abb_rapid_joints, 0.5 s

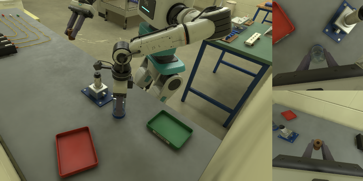R joints 98 32 -91 106 -111 54 -138, 563 17 1048, 54 47 -69, 66 -76 0, 32. L joints -44 114 25 98 105 -67 -1, 427 446 893, 0 0 -100, -35 -94 0, 53. Torso joints 353. Base. Camera 589 918 1417, -33 -69 -64, -93 36 10
T_ROB_R: MoveAbsJ [98.3,31.8,-90.7,105.7,-111.0,54.4,-137.8], vmax, fine, tool0;
T_ROB_R: g_MoveTo 32.0;
T_ROB_L: MoveAbsJ [-43.8,114.1,25.4,98.2,105.4,-67.3,-1.1], vmax, fine, tool0;
T_ROB_L: g_MoveTo 52.8;
Set_torso [352.9];
Set_base [0.0,0.0,0.0];

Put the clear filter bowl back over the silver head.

T_ROB_R: g_MoveTo 28.1;
T_ROB_L: MoveAbsJ [-33.0,118.4,27.2,96.4,112.7,-79.2,13.8], vmax, fine, tool0;
T_ROB_L: g_MoveTo 41.6;
Set_base [-0.2,0.0,0.0];
